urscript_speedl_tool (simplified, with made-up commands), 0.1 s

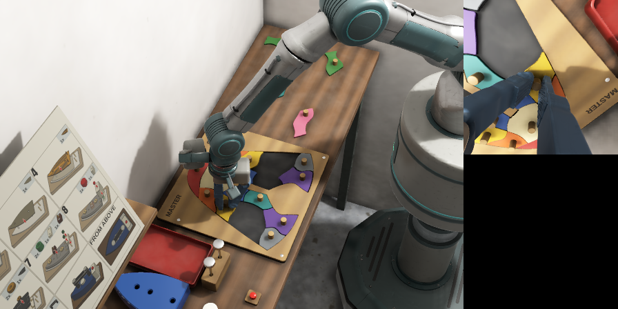R -81 1309 903, -7 100 -1, -100 -7 -3, 13. Camera 1336, -4 78 63, 100 5 0

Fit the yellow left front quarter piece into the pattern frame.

speedl(in_tool([-0.011, 0.007, 0.007, 0.00, 0.00, 0.00]), a=5)
rq_move(230)
